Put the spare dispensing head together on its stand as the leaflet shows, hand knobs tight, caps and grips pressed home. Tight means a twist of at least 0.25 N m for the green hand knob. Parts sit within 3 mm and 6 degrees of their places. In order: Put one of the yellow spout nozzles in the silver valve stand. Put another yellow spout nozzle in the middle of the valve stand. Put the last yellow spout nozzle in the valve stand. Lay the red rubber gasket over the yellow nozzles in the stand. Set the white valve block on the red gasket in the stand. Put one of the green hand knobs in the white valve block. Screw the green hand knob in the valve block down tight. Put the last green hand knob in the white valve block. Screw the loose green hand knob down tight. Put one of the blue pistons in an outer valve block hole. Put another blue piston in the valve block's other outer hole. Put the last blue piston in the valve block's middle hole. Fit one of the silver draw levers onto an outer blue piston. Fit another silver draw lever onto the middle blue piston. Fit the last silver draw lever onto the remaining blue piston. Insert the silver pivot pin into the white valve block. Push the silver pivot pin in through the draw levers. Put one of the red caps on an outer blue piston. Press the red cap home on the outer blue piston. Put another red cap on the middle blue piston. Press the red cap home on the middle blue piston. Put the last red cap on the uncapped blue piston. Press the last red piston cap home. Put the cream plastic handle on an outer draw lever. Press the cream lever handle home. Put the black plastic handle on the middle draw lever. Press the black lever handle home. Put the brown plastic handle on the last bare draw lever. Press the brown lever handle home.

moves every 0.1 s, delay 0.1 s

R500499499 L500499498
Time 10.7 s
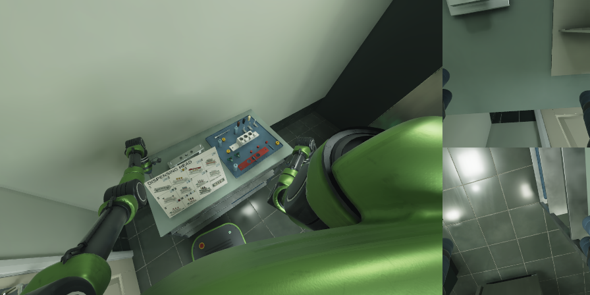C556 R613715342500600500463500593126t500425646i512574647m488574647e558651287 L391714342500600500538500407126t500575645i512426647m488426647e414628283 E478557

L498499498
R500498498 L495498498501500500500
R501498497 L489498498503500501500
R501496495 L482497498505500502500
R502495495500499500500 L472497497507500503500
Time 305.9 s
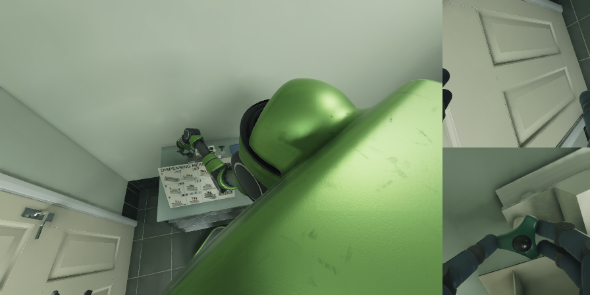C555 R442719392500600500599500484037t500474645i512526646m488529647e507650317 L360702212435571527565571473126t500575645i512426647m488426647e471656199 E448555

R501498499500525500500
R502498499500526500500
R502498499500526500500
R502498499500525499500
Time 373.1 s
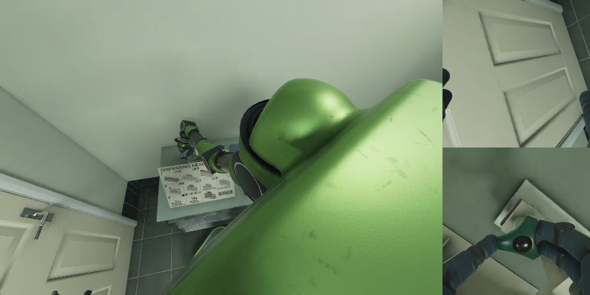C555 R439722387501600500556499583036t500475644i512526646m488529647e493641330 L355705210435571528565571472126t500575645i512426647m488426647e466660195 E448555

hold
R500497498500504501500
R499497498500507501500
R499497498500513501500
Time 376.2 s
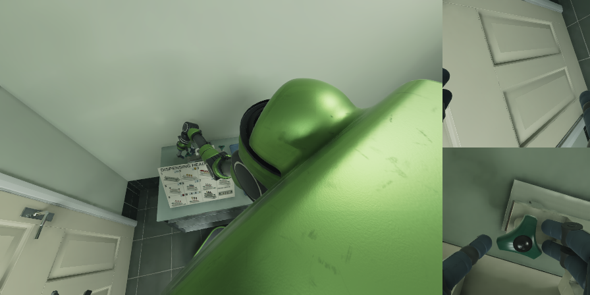C555 R443719391500600500581500559050t500466646i512533646m488533647e501643330 L360702213435571527565571473126t500575645i512426647m488426647e471657199 E448555

R501495499
R501490499
R500481499
R501472499500501500500
R505462500500504500500
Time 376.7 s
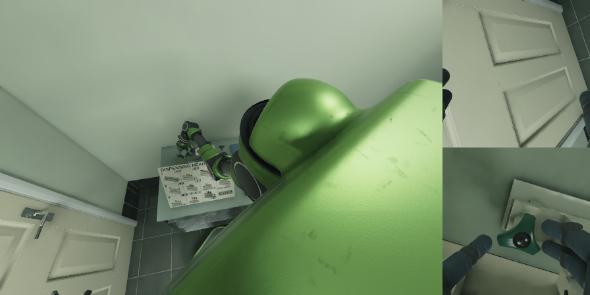C555 R443715391500600500581500559050t500466646i512533646m488533647e501643329 L360702213435571527565571473126t500575645i512426647m488426647e471657199 E448555

R512457501500508500500
R521464503500514500500
R529474506500518500500
R534486507500522500500
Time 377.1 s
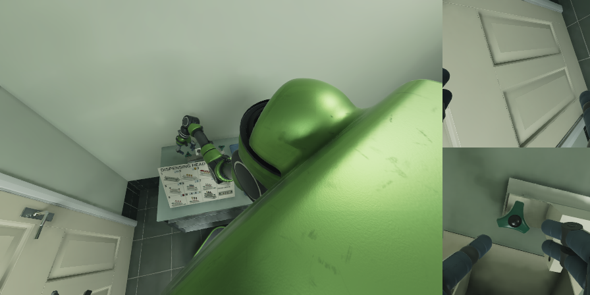C555 R447703392500600500587500550050t500466646i512533646m488533647e506646325 L360702213435571527565571473126t500575645i512426647m488426647e471657199 E448555

R536492508500523500500t500497500i500503500m500503500
R537497508500523500500
R538499508500523500500t500496500i500504500m500504500
R538500508500523500500t500495500i500504500m500504500
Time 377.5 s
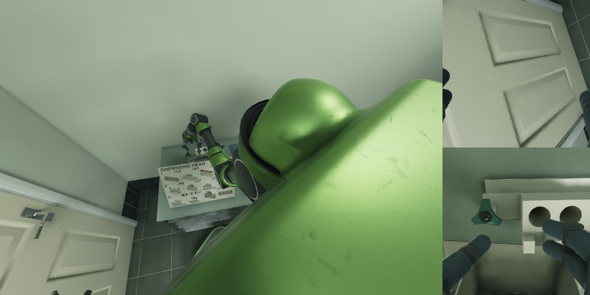C555 R458700395500600500596500527054t500464646i512535646m488535647e512650321 L360702213435571527565571473126t500575645i512426647m488426647e471657199 E448555

R538500507500523499500
R540501507500523499500t500495500i500505500m500505500
R544503506500523499500
R549505506500522500500t500494500i500506500m500506500
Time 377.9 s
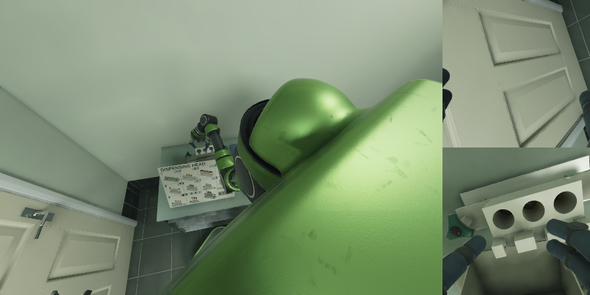C555 R470701398500600500600500501064t500459646i512540646m488540647e517652316 L360702213435571527565571473126t500575645i512426647m488426647e471657199 E448555

R553507505501521500500t500496500i500504500m500504500
R556508505501518500500t500494500i500506500m500506500
R558509504501516500500i500504500m500504500
R559509503500515500500t500494500i500507500m500507500
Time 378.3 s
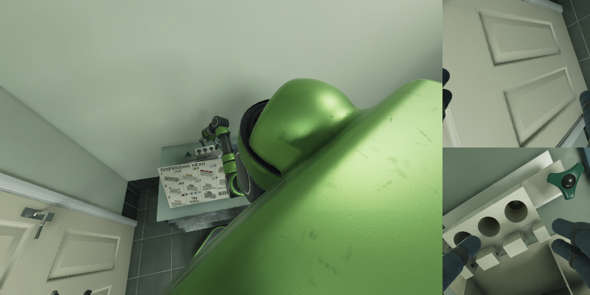C555 R487703400500600500597500478075t500453646i512545647m488545647e522654311 L360702213435571527565571473126t500575645i512426647m488426647e471657199 E448555

R559509501500514499500t500496500i500504500m500504500
R558510501500514499500t500494500i500507500m500507500
R556512501500514499500i500504500m500504500
R556513501500513499500t500494500i500506500m500506500
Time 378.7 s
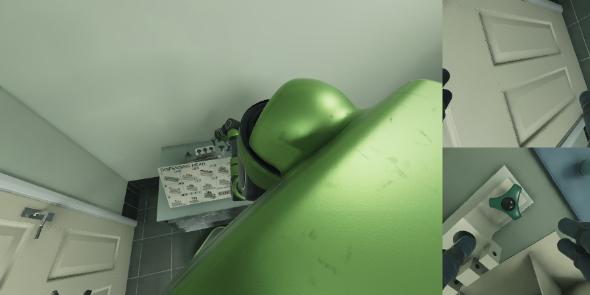C555 R506707401500600500593500462087t500447646i512552647m488552647e526655308 L360702213435571527565571473126t500575645i512426647m488426647e471657199 E448555

R557514500500512499500
R559513500500511499500t500494500i500506500m500506500
R558513500501510500500
R552511501501508500500t500494500i500507500m500506500
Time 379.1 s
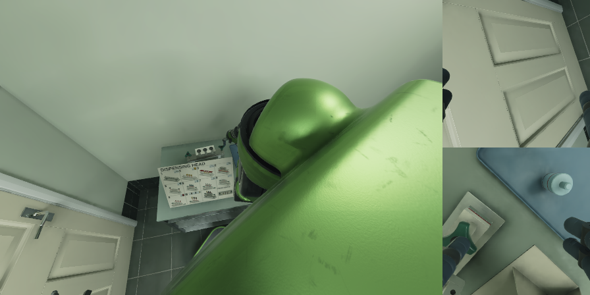C555 R525711402500600500586500450099t500441646i512557647m488558647e530655308 L360702213435571527565571473126t500575645i512426647m488426647e471657199 E448555

R543509501500506500500i500505500
R531506501500504499500t500494500i500506500m500506500
R520503500
R511501499
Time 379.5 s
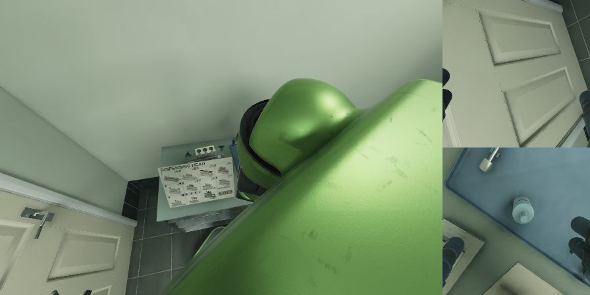C555 R538714402500600500583500444112t500435646i512564647m488564647e532654309 L360702213435571527565571473126t500575645i512426647m488426647e470657199 E448555

hold
Rm500501500
hold
R501499499
hold
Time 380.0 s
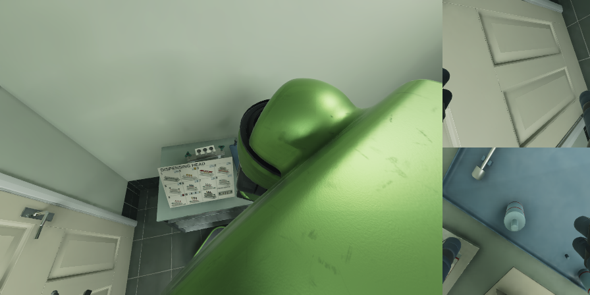C555 R540715403501600500583500444118t500432646i512567647m488567647e532654309 L360702213435571527565571473126t500575645i512426647m488426647e470657199 E448555

Rt500499500i500501500
Rt500497500i500503500m500502500
Rt500495500i500505500m500505500
Rt500493500i500507500m500507500
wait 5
R500500499t500508500i500492500m500492500
R499501500t500512500i500488500m500488500
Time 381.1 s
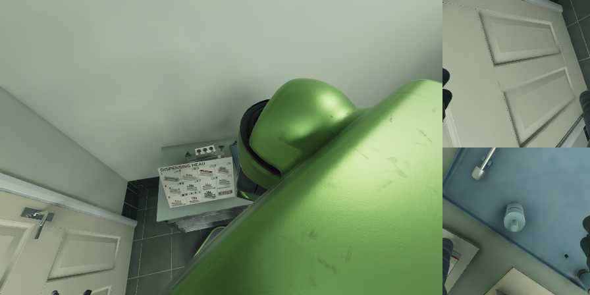C555 R540715403501600500583500444126t500427646i512572647m488572647e532654309 L360702213435571527565571473126t500575645i512426647m488426647e470657199 E448555

R499503500i500489500m500489500
R499506500t500510499i500490499m500490499
R499510500t500510499i500489499m500489499
R499513500t500511500i500489500m500489500
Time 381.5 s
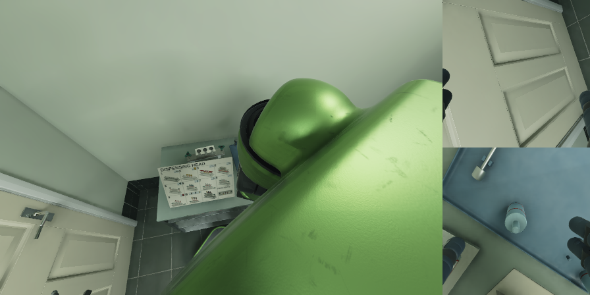C555 R540717403500600500583500444098t500441646i512557647m488557647e532654310 L360702213435571527565571473126t500575645i512426647m488426647e470657199 E448555

R499515500t500512500i500488500m500488500
R500516500t500512500i500487500m500487500
R500514500t500512500i500488500m500488500
R500512500t500512500i500488500m500488500
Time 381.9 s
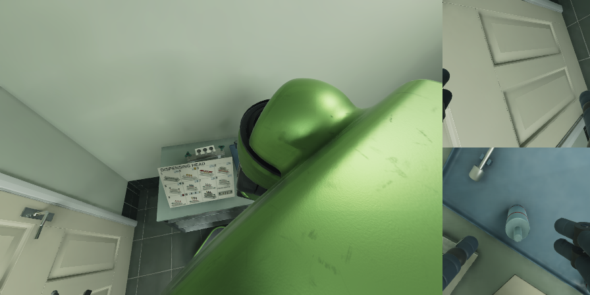C555 R540722403500600500583500444070t500455646i512542646m488542647e533654311 L360702213435571527565571473126t500575645i512426647m488426647e470657199 E448555

R501507500t500512500i500488500m500488500
R501505499t500512500i500488500m500488500
Rt500512500i500488500m500488500
Rt500512500i500489500m500489500
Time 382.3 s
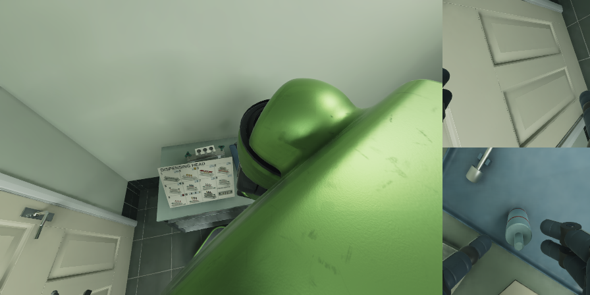C555 R540724403500600500583500444042t500469646i512529647m488529647e533654311 L360702213435571527565571473126t500575645i512426647m488426647e470657199 E448555

Rt500507498i500495499m500495499
Rt500503500i500498500m500497500
Rt500506498i500496499m500496499
Rt500514496i500489497m500489497
Rt500502500i500498500m500498500
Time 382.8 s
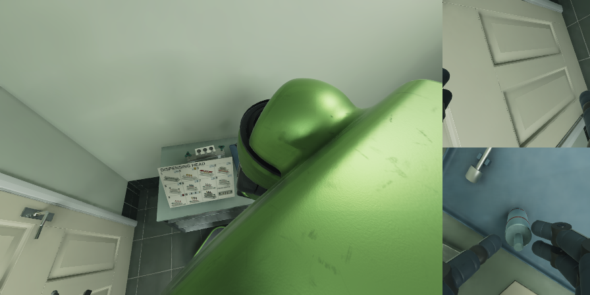C555 R540724403500600500583500444026t500479644i512522646m488521646e533654311 L360702213435571527565571473126t500575645i512426647m488426647e470657199 E448555

Rt500508498i500493499m500493499
Rt500493503i500504502m500504502
hold
Rt500485502i500512501m500512501
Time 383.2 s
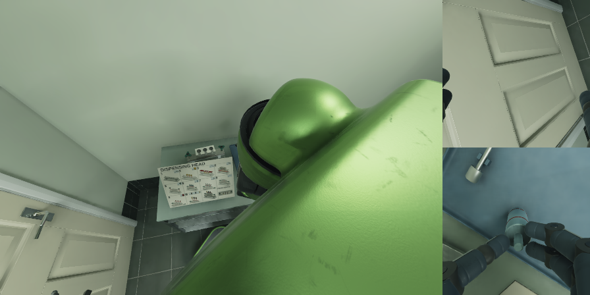C555 R540724403501600500583500444017t500483644i512518646m488517646e533654311 L360702213435571527565571473126t500575645i512426647m488426647e470657199 E448555

hold
hold
hold
hold
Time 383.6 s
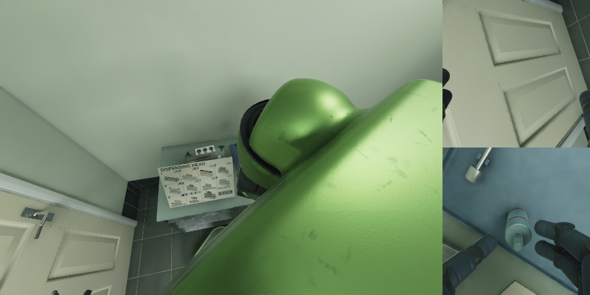C555 R540724403501600500583500444041t500470645i512528646m488528646e533654311 L360702213435571527565571473126t500575645i512426647m488426647e470657199 E448555

hold
R501500499
R501501499
R501503499
R500505499
R500506499
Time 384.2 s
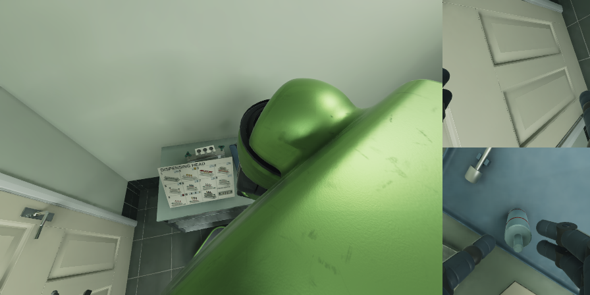C555 R540725403500600500583500444041t500470645i512528646m488528646e533654311 L360702213435571527565571473126t500575645i512426647m488426647e470657199 E448555

R500506499
R500504500
hold
hold
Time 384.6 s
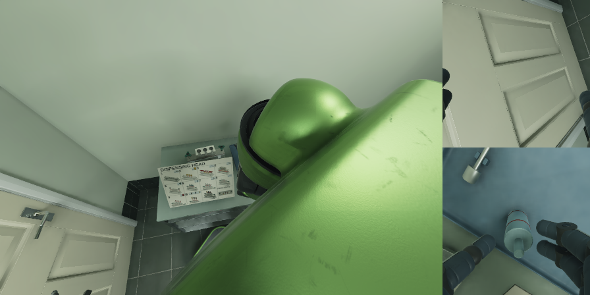C555 R540727404501600500583500444041t500470645i512528646m488528646e533654312 L360702213435571527565571473126t500575645i512426647m488426647e470657199 E448555

hold
Rt500504500i500496500m500496500
Rt500505500m500495500
Ri500496500
Rt500505500i500496500m500495500
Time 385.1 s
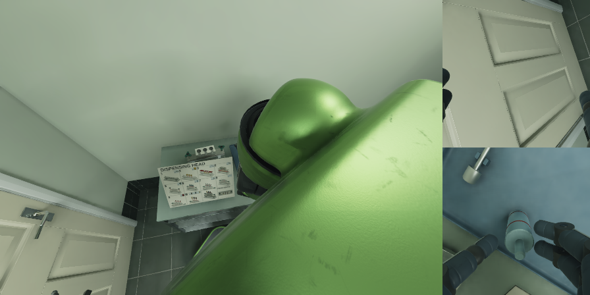C555 R540727404501600500583500444033t500474645i512525646m488524646e533654312 L360702213435571527565571473126t500575645i512426647m488426647e470657199 E448555

Rt500505500i500496500m500496500
Rt500505500i500496500m500496500
Rt500505500i500496500m500495500
Rt500499500i500496500m500501500
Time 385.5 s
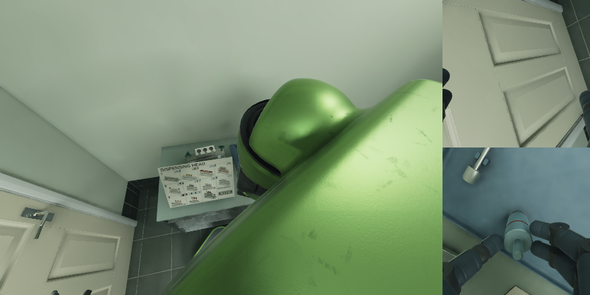C555 R540727404501600500583500444025t500479645i512521646m488521647e533654312 L360702213435571527565571473126t500575645i512426647m488426647e470657199 E448555

Rt500499500i500496500
Ri500496500
Rt500504499i500499500m500497499
Rt500508498i500497499m500494499
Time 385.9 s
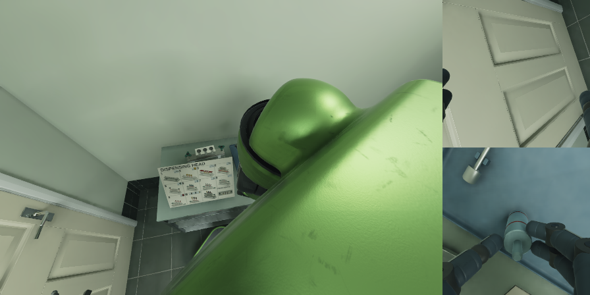C555 R540727404501600500583500444024t500478646i512518647m488522646e533654312 L360702213435571527565571473126t500575645i512426647m488426647e470657199 E448555

Rt500507498
Rt500506498i500495498m500494499
Rt500507498i500494498m500492498
R500498498t500508498
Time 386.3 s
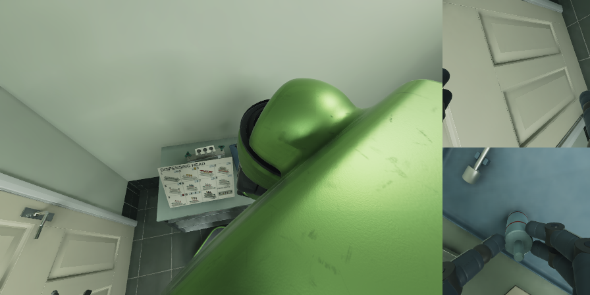C555 R540727404501600500583500444021t500480645i512517646m488521647e533654312 L360702213435571527565571473126t500575645i512426647m488426647e470657199 E448555

R501495498t500509497i500494498m500491497
R501490498i500493498
R502482498m500490497
R502477498t500509497
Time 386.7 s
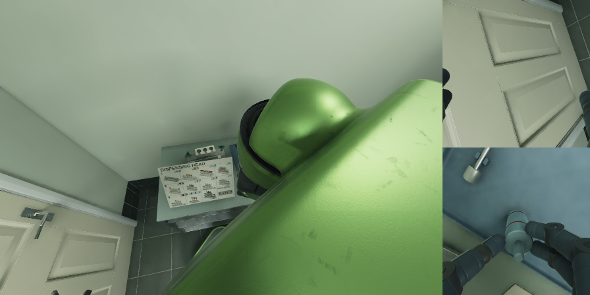C555 R540725403500600500583500444021t500481645i512517646m488520647e533654311 L360702213435571527565571473126t500575645i512426647m488426647e470657199 E448555

R501474499
R500476499t500511496i500492497m500489496
R499481499t500512496m500488496
R499488499
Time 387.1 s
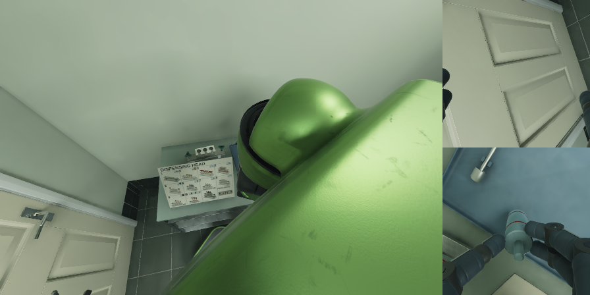C555 R540717404501600500583500444020t500481645i512517646m488520646e532654310 L360702213435571527565571473126t500575645i512426647m488426647e470657199 E448555

hold
hold
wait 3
R499497499500499500500
R496493500500497500500
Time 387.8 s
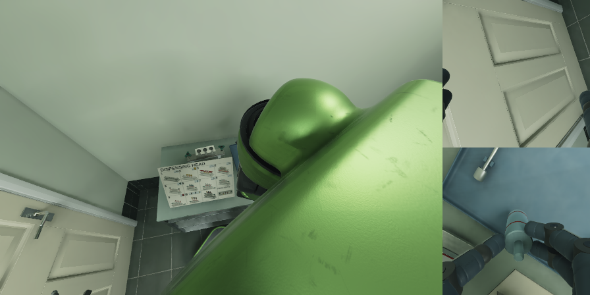C555 R540716403501600500583500444020t500481645i512517646m488520646e532654310 L360702213435571527565571473126t500575645i512426647m488426647e470657199 E448555

R491487500500494500500
R485480501500490500500
R478473501500485500500
R471467502501482500500
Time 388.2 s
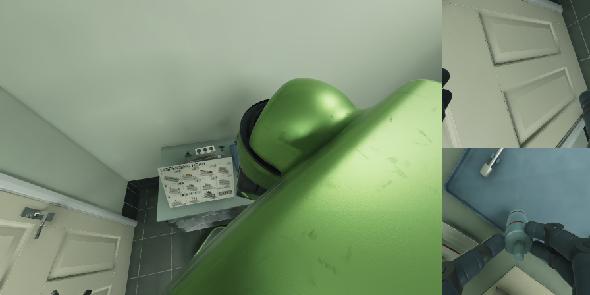C555 R536712404501600500587499450020t500481645i512517646m488520646e532654311 L360702213435571527565571473126t500575645i512426647m488426647e470657199 E448555

R466466502501480500500
R463467502500480500500
R461469502500481500500
R459472501500483500500
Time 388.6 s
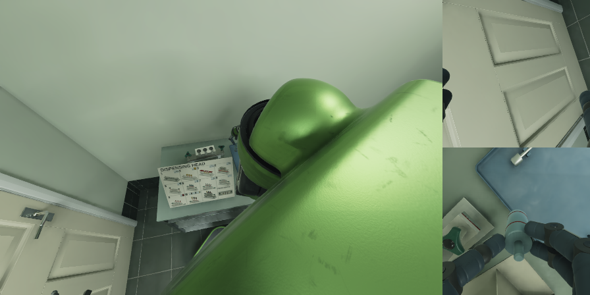C555 R525702405501600501595499470020t500481645i512517646m488520646e530653314 L360702213435571527565571473126t500575645i512426647m488426647e470657199 E448555

R457477500500486500500
R454482500499489501500
R452485501499491501500
R451486501499492501500
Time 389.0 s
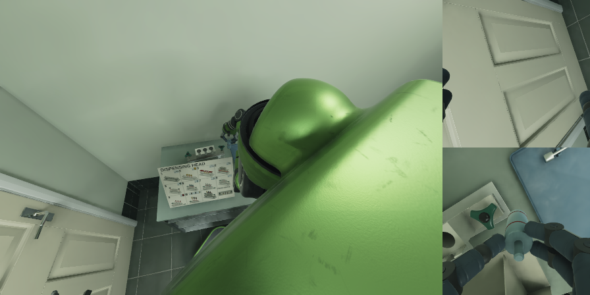C555 R511695405501600501599499486020t500481645i512517646m488520646e526652318 L360702213435571527565571473126t500575645i512426647m488426647e471657199 E448555

R450488500500493501500
R450491498500493501500
R451495494500492501500
R451497491500491501500
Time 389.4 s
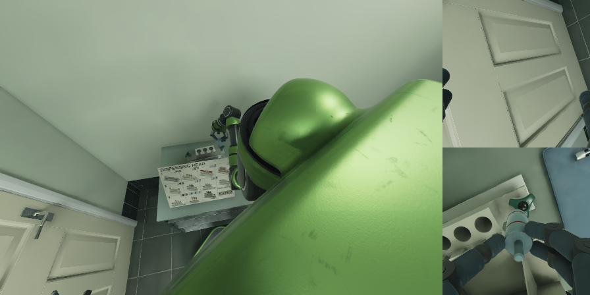C555 R495691406501600500600500494020t500481645i512517646m488520646e522651320 L360702213435571527565571473126t500575645i512426647m488426647e471657199 E448555

R452498490500490501500
R452498490500490501500
R452501489500490500500
R453504487500489500500
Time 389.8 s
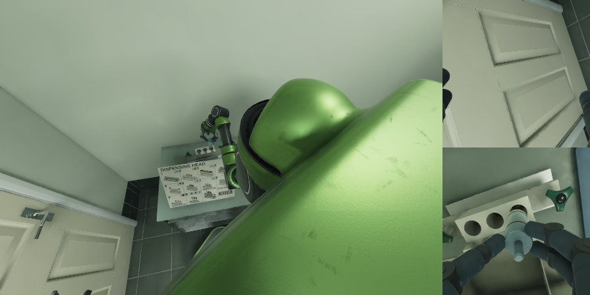C555 R479691403500600500600500505020t500481645i512517646m488520646e517650321 L360702213435571527565571473126t500575645i512426647m488426647e471657199 E448555

R458507486499490500500
R465507487499492500500
R475505490499494501500
R484503493500496501500
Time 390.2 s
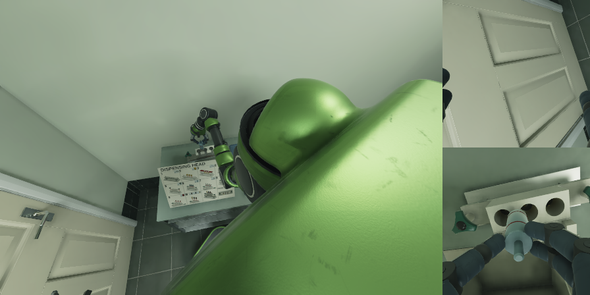C555 R465693399501600499599499516020t500481645i512517646m488520646e513649322 L360702213435571527565571473126t500575645i512426647m488426647e471657199 E448555

R492501496
hold
hold
R500499499
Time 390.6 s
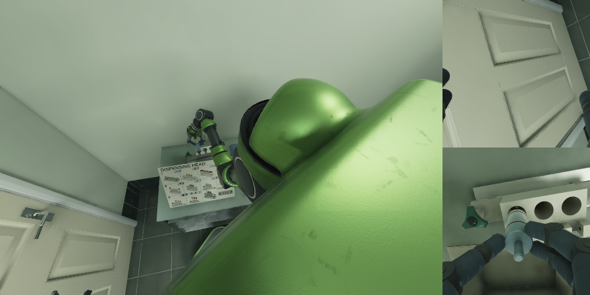C555 R462694398500600500598500518020t500481645i512517646m488520646e512649322 L360702213435571527565571473126t500575645i512426647m488426647e471657199 E448555

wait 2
R501501499
R501503500499500499500
R501505500
R500506501
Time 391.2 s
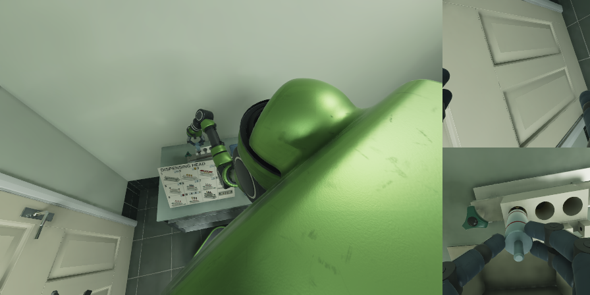C555 R462695398500600499598500518020t500481645i512517646m488520646e512649322 L360702213435571527565571473126t500575645i512426647m488426647e471657199 E448555

hold
hold
hold
hold
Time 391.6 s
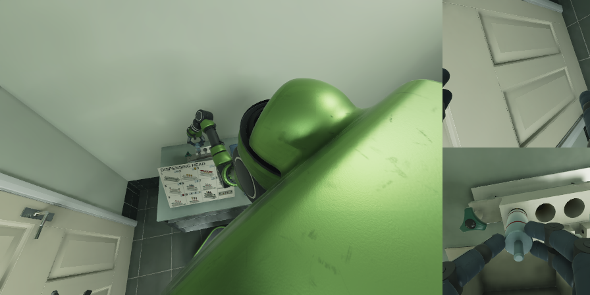C555 R462696398501600499598499518020t500481645i512517646m488520646e512649323 L360702213435571527565571473126t500575645i512426647m488426647e471657199 E448555

hold
R501500499
R501501499
R501504499
R500506499
R501508499
R501508499
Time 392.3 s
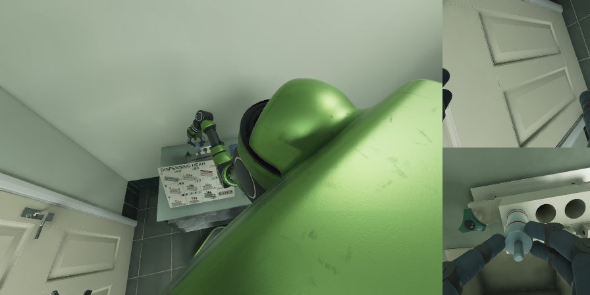C555 R462698398501600498598499518020t500481645i512517646m488520646e512649323 L360702213435571527565571473126t500575645i512426647m488426647e471657199 E448555

R501506499
R501504499
hold
R501500499
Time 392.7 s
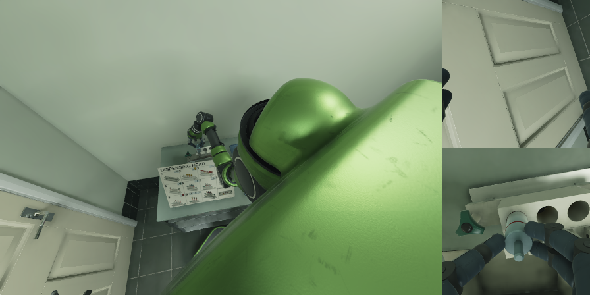C555 R462700398501600498598499518020t500481645i512517646m488520646e512649323 L360702213435571527565571473126t500575645i512426647m488426647e471657199 E448555

Rt500511496m500487495
hold
Rt500509497i500494498m500492498
Rt500505499i500496500m500497501
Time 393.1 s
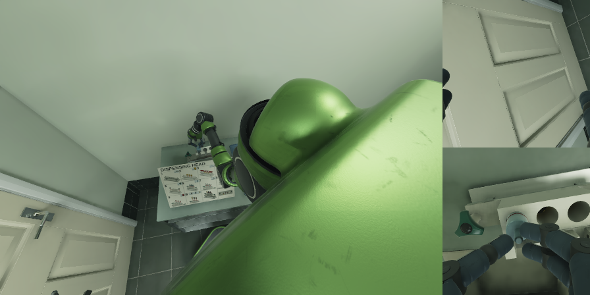C555 R462700398501600499598499518002t500491641i512510644m488509642e512649322 L360702213435571527565571473126t500575645i512426647m488426647e471657199 E448555

Ri500497500
Rt500496505i500502504m500503504
Rt500496505i500501503m500501503
Ri500500502m500500502
